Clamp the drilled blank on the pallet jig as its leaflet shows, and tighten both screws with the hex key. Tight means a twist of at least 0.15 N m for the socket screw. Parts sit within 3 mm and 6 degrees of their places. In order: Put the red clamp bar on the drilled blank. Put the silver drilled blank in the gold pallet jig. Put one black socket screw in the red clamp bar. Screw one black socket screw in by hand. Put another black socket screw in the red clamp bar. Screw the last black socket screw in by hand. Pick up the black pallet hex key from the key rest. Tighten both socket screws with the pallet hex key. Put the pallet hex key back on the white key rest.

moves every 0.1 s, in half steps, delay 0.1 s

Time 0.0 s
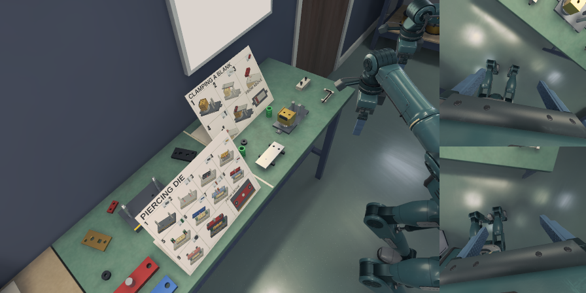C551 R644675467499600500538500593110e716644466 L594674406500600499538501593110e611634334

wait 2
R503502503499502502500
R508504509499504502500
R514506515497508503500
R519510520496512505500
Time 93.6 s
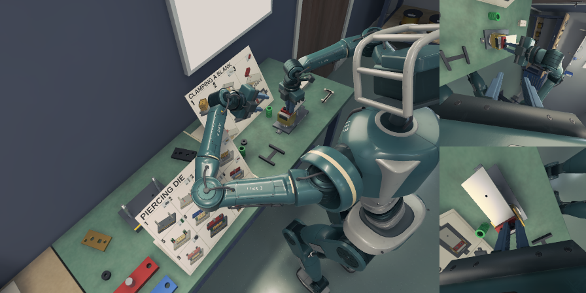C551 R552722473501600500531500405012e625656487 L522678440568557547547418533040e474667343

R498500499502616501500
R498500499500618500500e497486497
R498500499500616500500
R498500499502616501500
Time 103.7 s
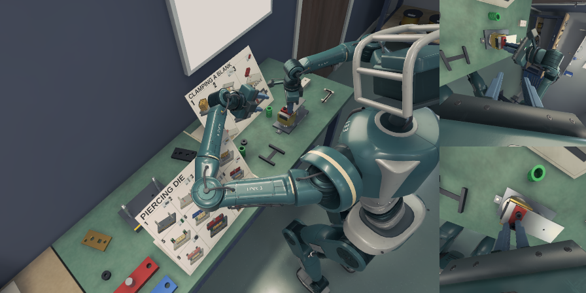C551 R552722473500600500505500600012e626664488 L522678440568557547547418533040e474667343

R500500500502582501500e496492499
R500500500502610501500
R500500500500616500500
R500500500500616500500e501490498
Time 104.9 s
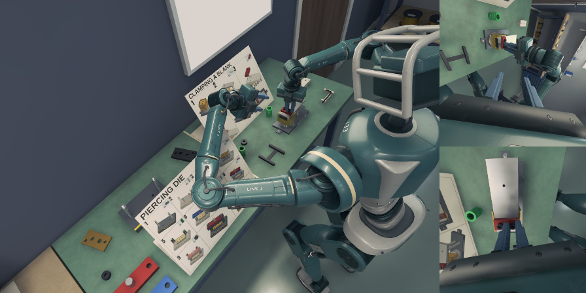C551 R552722473500600500566500425012e625660487 L522678440568557547547418533040e474667343

R498500499502616501500
R500500500502616501500
R500500500502614501500e499488498
R500500500502616501500
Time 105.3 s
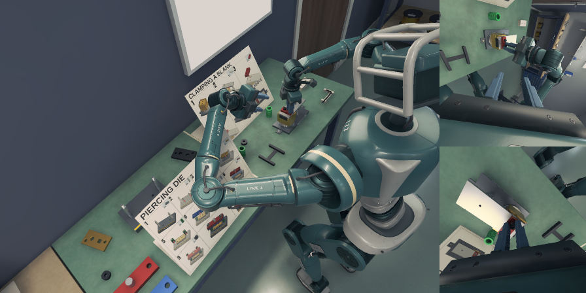C551 R552723473500600500499500400012e625658487 L522678440568557547547418533040e474667343

R500500500502616501500
R500500500500616500500
R500500500500616500500e495488496
R500500500502616501500
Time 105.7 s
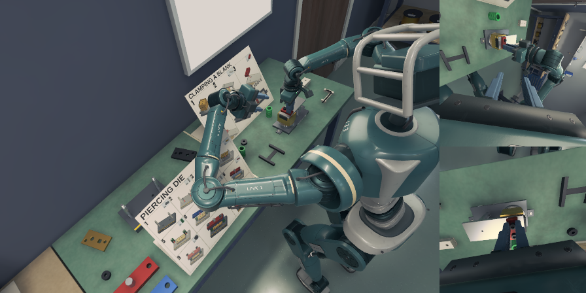C551 R552723473500600500426500433012e625656487 L522678440568557547547418533040e474667343

R500502500502614501500
R500500500500578500500
R500500500501534498500
hold
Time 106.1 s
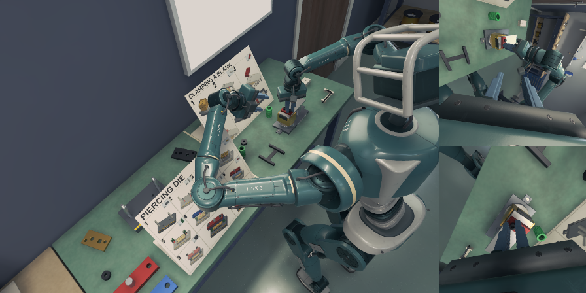C551 R552723473500600500400500493012e625654486 L522678440568557547547418533040e474667343

R500500500500500500500
R500500500500500500505
hold
R500500500500500500500
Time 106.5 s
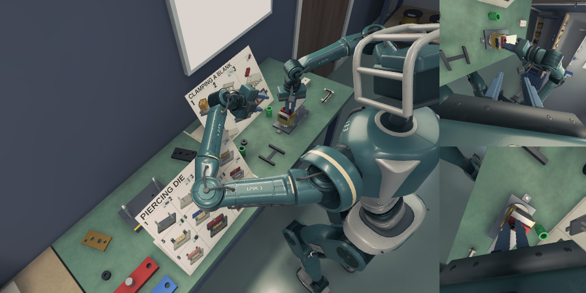C551 R552723473500600500400500494017e624654486 L522678440568557547547418533040e474667343

hold
R500500500500498500500
R500494500500480500500
R500488500500458500500
R500488500498428499500
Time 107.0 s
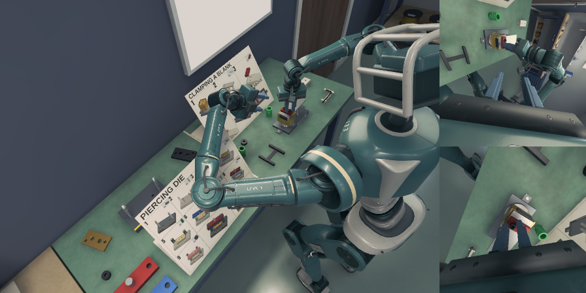C551 R552722473500600500401500485017e625654486 L522678440568557547547418533040e474667343

R500494500498402499500
R499500502498388499500e499508502
R500500500499384502500
R500500500499382502500
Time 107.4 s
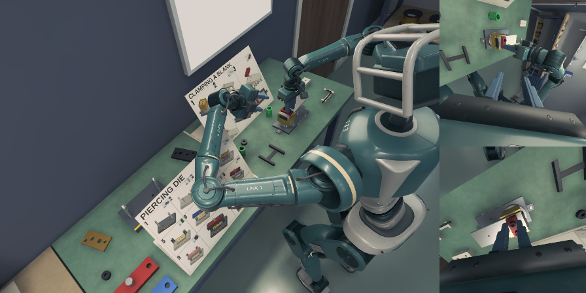C551 R552721474501600500434500424017e625655487 L522678440568557547547418533040e474667343

R500500500498382499500
R500500500498384499500
R500500500498384499500
R500500500500384500500e502504501
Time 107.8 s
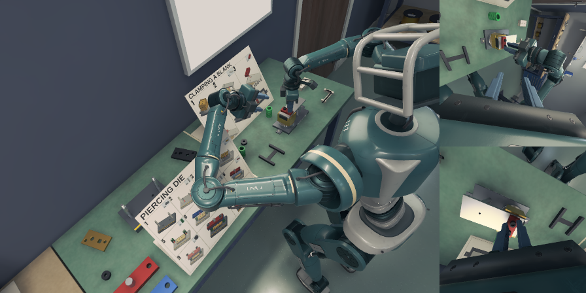C551 R552721473500600500513500401017e625658487 L522678440568557547547418533040e474667343

R500500500500384500500
R500500500498384499500
R500500500498384499500
R500500500498384499500
